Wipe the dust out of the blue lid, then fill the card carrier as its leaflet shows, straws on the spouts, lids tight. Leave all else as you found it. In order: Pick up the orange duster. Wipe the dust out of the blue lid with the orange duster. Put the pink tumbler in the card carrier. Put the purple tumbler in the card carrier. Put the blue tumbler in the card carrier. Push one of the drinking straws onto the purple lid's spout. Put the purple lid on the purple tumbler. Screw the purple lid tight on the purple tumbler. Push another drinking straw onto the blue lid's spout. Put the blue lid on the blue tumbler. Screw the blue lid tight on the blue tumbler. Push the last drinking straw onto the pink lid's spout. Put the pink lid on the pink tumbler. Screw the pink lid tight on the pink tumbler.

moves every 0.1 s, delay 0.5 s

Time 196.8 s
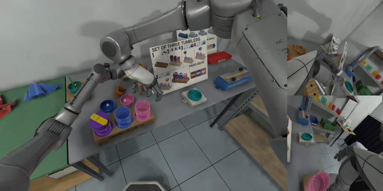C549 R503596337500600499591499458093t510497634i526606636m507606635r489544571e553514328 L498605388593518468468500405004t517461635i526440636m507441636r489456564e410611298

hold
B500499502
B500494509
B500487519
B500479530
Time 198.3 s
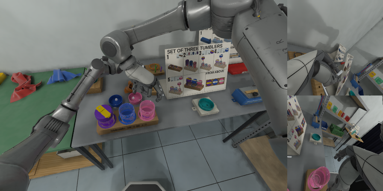C549 R503596337501600499591499458093t510497634i526606636m507606635r489544571e553514328 L498600388593517468467500405004t516462635i526441635m507441636r489455563e410610299

B503445580
B503447578
B503450573
Lt500492498i499503499 B503454567
B502459560
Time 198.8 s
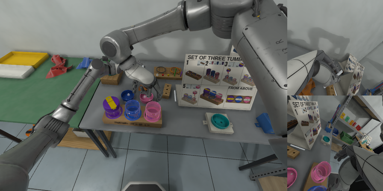C549 R503596337500600499591499458093t510497634i526606636m507606635r489544571e553514326 L498600388593517468468501405004t516462635i526441635m507441636r489455563e409610302

B501465552
B501471543
Lt500492498 B501477533
Lt500492498 B500484523
Lt500492498 B500492512
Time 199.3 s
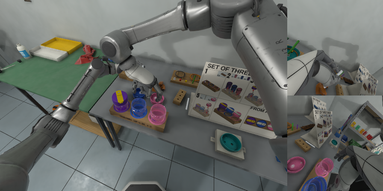C549 R503596337500600499591499458093t510497634i526606636m507606635r489544571e552514328 L498600388593517468468500405004t516461635i525441635m507441636r489455563e409610299

Lt500492498
Lt500492498
Lt500492498
Lt500492498
Lt500492498
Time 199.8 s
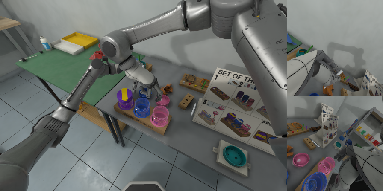C549 R503596337500600499591499458093t510497634i526606636m507606635r489544571e552514328 L498600388593518468468500405004t517461635i525441635m507441636r489455563e409610299

Lt500492498
Lt500492498
Lt500492498
Lt500492498
Lt500492498
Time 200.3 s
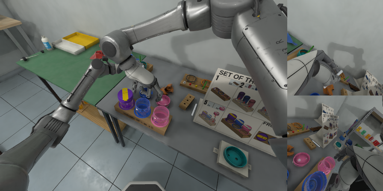C549 R503596337500600499591499458093t510497634i526606636m507606635r489544571e553514328 L498600387593517468467500405004t516461635i525441635m507441636r489455563e409610299

Rt500498500i500502500m500502500 Lt500492497
R503499500501497501500t499496500i500504500m500504500 Lt500492497
R505500502503493501500m500503500 L502499498t500493498
R507500505505488501500 L503499497500499500500t500493498
R509500507506485502500 L504499497t500493498
R510500508507483502500 L504500497t500492498
R511500508507482502500 L504500497500499500500t500492498
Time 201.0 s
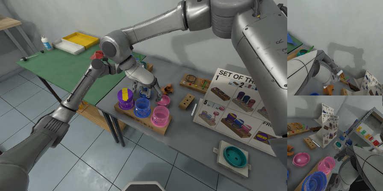C549 R503596337500600499591500460098t509494634i526609636m507608635r489544571e553514327 L498600388593517468467500405004t517461635i525440635m507441636r489455563e409610299

R511500509507482502500 L504499497t499492498
R511501508507482503500 L504499497500499500500t499492498
R511501508507482503500 L504499497t499492498
R511501508507482502500 L504500497500499500500t499492498
R511500509507483502500 L504499497500499500500t499492498
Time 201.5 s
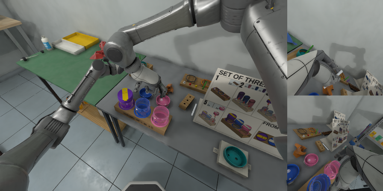C549 R507596342496599509599506486101t509492634i526610636m507609635r489544571e557509326 L499600387594517469469500405004t517461635i525441635m507441636r489455563e409611298

R511500509507483502500 L504499496500499500500t499492498
R511500509507482502500 L504499497t499492498
R511501509507482502500 L504500497500499500500t499492498
R511501509507482503500e521495494 L504500497t499492497
R511501509507483503500 L503500497500499500500t499492497
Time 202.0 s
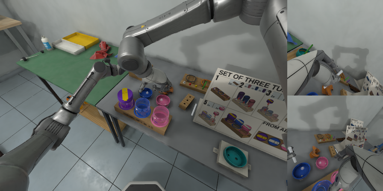C549 R512597347486597519597510520101t509492634i526610636m507609635r489544571e566505324 L501600386594517471470500405004t516461635i525441635m507441636r489455563e410612297

R511500508508483502500 L503499497t499492498
R511501508507482502500 L503499497500499500500t499492498
R511501509507482503500 L504499497500499500500t499492498
R512501510507482503500 L504500497t499492498
R512501510507483503500 L504500497500499500500t499492498
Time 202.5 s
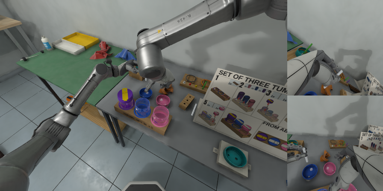C549 R517598353475594524585510552101t509492634i526610636m507609635r489544571e577501321 L502601385595517472472500404004t517461635i525441635m507441636r489455563e410613296

R510502509507483502500 L503501497500498500500t499492498
R507509508506486502500 L502509497t499492497
R502516509505490502500 L501519497t499492497
R497525509503495501500e497521510 L501530498t499492498
R493531508e489524515 L500538499t499492498
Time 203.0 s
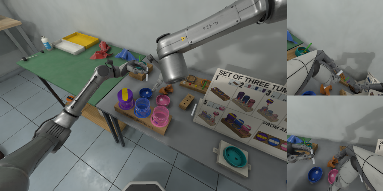C549 R521599358464590525565505576101t509492634i526610636m507609635r489544571e589502317 L504601384595517473473500404004t516461635i525441635m507441636r489455563e410614296

R493528506e489523514 L499533499t499492498
R495519503e492517510 L499523499t499492498
R498508500e496509505 L501511498t499492498
Re498504502 L501502498500500501500t499492498
R500499499 Lt499492498
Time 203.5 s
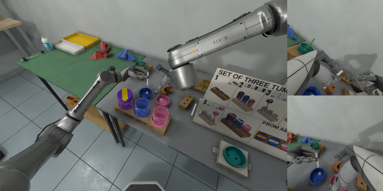C549 R522609364457587524549500587101t509492634i526610636m507609635r489544571e595510318 L505613384595517475474500403004t516461635i525441635m507441636r489455563e413618292

Lt499492497
Lt499492497
Lt498492498
L500499499t498493498
R499499498 L499499499t498492498
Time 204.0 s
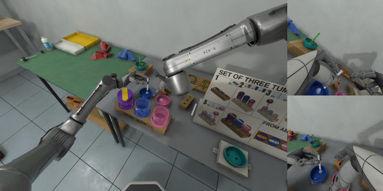C549 R521614365457587525550500587101t509492634i526610636m507609635r489544571e593515321 L505619384595517475475500403004t516461635i525441635m507441636r489455563e414620291

Lt498492498
Lt498492498
Lt498492498
Lt498492497
L500500498501500500500t498492497
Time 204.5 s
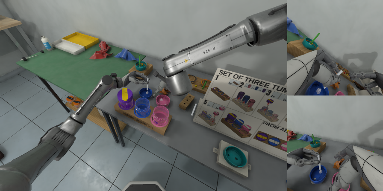C549 R520614365457587525550500587101t509492634i526610636m507609635r489544571e593515321 L504619384595518475475500403004t516461635i525441635m507441636r489455563e414619291

L500502498502500500500t498492498
L501504498504500500500t498492498
L501507498506500501500t498492498
L500508498506500501500t498492498
L500506498504500501500t498492498
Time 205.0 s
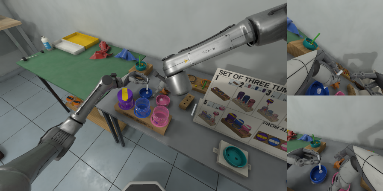C549 R520614365457587525550500587101t509492634i526610636m507609635r489544571e593515321 L504619384595518475475500403004t517461635i525441635m507441636r489455563e414619291

L500503498t498492498
L500501499501500500500t498492497
Lt498492497
Lt498492497
Lt498492498
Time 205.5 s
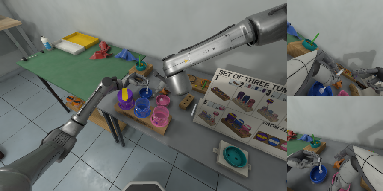C549 R520614365457587525550500587101t509492634i526610636m507609635r489544571e593515321 L504623383595520476474508404004t516461635i525441635m507441636r489455563e415621290

Lt498492498
Lt498492498
L501498498t498492498
Lt498492498
Lt498492498
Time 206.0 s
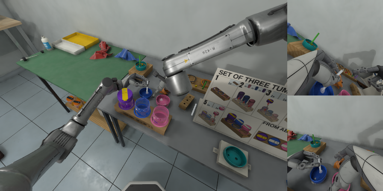C549 R520614365457587525550500587101t509492634i526610636m507609635r489544571e593515321 L504624383595521477474509404004t517461635i525441635m507441636r489455563e416621289

Lt498492498
Lt498492498
Lt498492497
Lt498492497
Lt498492497
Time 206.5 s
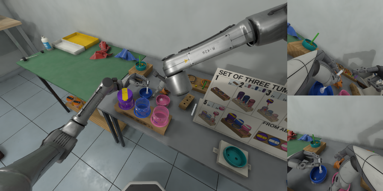C549 R520614365457587525550500587101t509492634i526610636m507609635r489544571e593515321 L505623383595521477474509404004t516461635i525441635m507441636r489455563e416621289

Lt498492498
Lt498492498
L500500499t498492498
L500501498t498492498
L500502498t498492498
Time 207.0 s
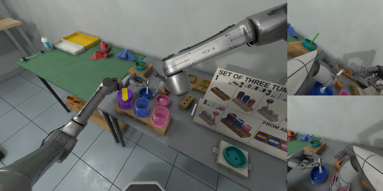C549 R520614365457587525550500587101t509492634i526610636m507609635r489544571e593515321 L505623383595521477474509404004t517461635i525441635m507441636r489455563e416621289

L500502499t498492498
L500502499t498492498
Lt498492498
Lt498492498
Lt498492497
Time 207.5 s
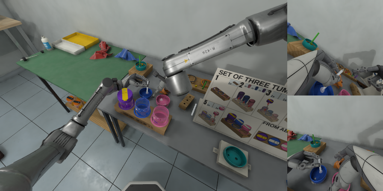C549 R520614365457587525550500587101t509492634i526610636m507609635r489544571e593515321 L505624383595521477474509404004t516461635i525441635m507441636r489455563e416622289

Lt498492497
Lt498493498
L500501499t499485495i499507497m499508496r500500501
L500502499t500474490i498512495m499513493
L500503498t502465484i497516493m498517490r500500499
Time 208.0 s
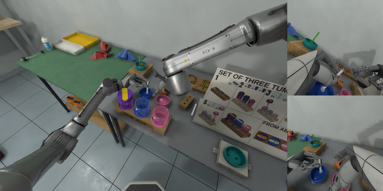C549 R520614365457587525550500587101t509492634i526610636m507609635r489544571e593515321 L505625383595521477474509404004t517461635i525440635m507441636r489455563e416622289

L500506498t502466484i496516493r500499498
L500508499t502467484r500499497
L499509499t502467484m495516491
L499510499t502468485i496517493m495517491
L499511499t504467484i496516493
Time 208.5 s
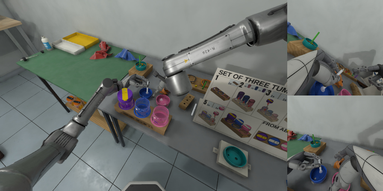C549 R520614365457587525550500587101t509492634i526610636m507609635r489544571e593515321 L505625383595521477474509404002t517460634i526441635m509442636r489455564e416622289

L499511499t504468484m495518490
Lt504468485
Lt504468485r500500499
Lt504468485i498518492
Lt504468485
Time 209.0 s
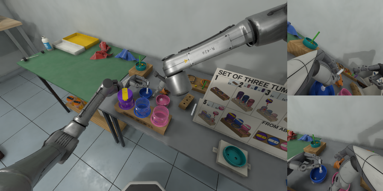C549 R520614365457587525550500587101t509492634i526610636m507609635r489544571e593515322 L505626384595520477475510404002t517458634i525440636m508441636r489454561e417622290

L500507499t503472487i498516493m495517491
L500504499t503475489i497514494m495515492
L500498499t502477491i497513495m495514493
L500490499t502478491i497512495
L500484498t502479492
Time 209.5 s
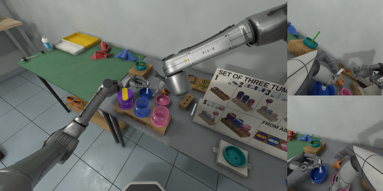C549 R520614365457587525550500587101t509492634i526610636m507609635r489544571e593515322 L505627384595520477475509404002t517458634i526440636m511440636r489454560e417622289

L500479498t502479492i498511496m499512494
L500481498t502480492i498510496
L500486498t501480492
L500492499t501480492m499511494
Lt501480493m499511495
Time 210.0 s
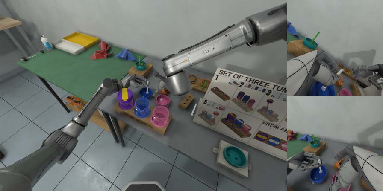C549 R520614365457587525550500587101t509492634i526610636m507609635r489544571e593515321 L505623383595521477475508404002t517459634i525440635m507441636r489454560e416622288

L500498499t501481493i499509497
Lt501481493
Lt500481493
Lt500481493
R501496498 L500498499t500481493
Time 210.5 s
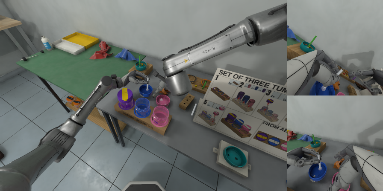C549 R520614365457587525550500587101t509492634i526610636m507609635r489544571e593515321 L505618383595521477474509404003t517459634i525440635m507441636r489454560e414620290

R504489496 L500495500499500500500t500481493m499510495
R508479492500500501500 L500490501496500499500t500481493
R511468489499500502500 L500485502494500498500t500481493
R512464488499500504500e521475479 L499482503493500497500t500481493
R509470493498502508500 L498482503492499495500t499481493
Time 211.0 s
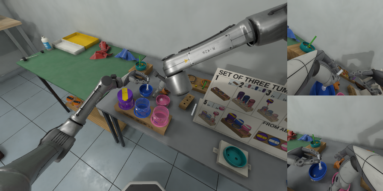C549 R520614365457587525550500587101t509492634i526610636m507609635r489544571e593515321 L505618383595521477474509404003t517460634i526440636m508441637r489454560e414620290

R506480499496503513500 L496483504492498493500t499481493
R503487504495504516500 L496483505492498491500t499481493
R502490505495504517500 L496483504492498490500t499481493
R501491505495505518500 L496483503492498489500t499481493
R501491504495505518500 L495483503493497490500t499481493
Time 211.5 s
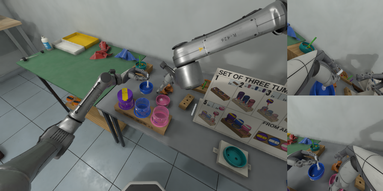C549 R525600361452584524551504586101t509492634i526610636m507609635r489544571e603505312 L504610384596514475475499403003t517460634i526440636m508441637r489454560e413618292

R501492504495504518500 L495483502493497490500t499481493
R501492505495504518500e515508491 L495483503492498490500t499481492
R501492505495505518500 L495483503492498490500t499481492
R500492504495505517500 L495482503492498490500t498481492
R500492504495505517500 L495482502492497489500t498481493
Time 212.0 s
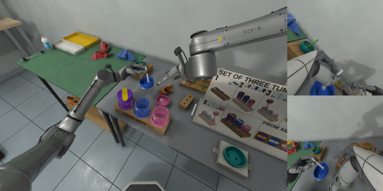C549 R525593363430568522553528580101t509492634i526610636m507609635r489544571e615508305 L502601387597494479478489403003t517460634i526440636m508441637r489454560e414619292

R500492504495504518500 L496482503492497489500t498481493
R500492504496504518500 L496483503493498490500t498481493
R500492504496505518500 L497482502493498490500t498480493
R499493504495505518500 L496482502492498490500t498480493e501500501
R499493503495505518500 L496483503492497490500t498480493e501499501
